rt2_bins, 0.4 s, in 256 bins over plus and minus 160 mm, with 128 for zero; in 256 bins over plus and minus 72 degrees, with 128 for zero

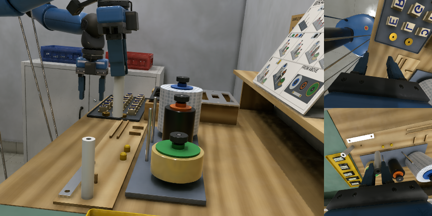R 399 -224 220, 14 -1 -99, 1 100 -1, 21. L 247 106 83, -1 1 -100, 99 10 -1, 52. Base. Camera 525 -860 303, -5 97 -24, 99 7 8

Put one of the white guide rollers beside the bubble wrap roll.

0 140 178 142 129 128 129 255 128 128 128 128 128 128 114 128 128 128
